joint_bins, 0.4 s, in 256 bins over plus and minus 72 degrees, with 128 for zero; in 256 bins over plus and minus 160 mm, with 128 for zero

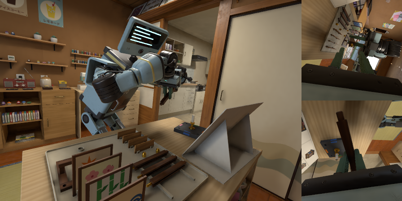R joints 110 50 -54 110 104 -97 -21, 476 -191 242, -1 41 -91, -99 11 5, 17. L joints 108 27 -60 108 100 -53 -105, 476 -69 303, 0 -91 -42, 0 -42 91, 40. Torso joints 329. Base. Camera 659 -931 360, -35 92 -19, 92 37 9

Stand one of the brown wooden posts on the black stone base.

127 126 129 130 128 129 120 0 128 128 128 128 128 128 128 93 129 128 128 128
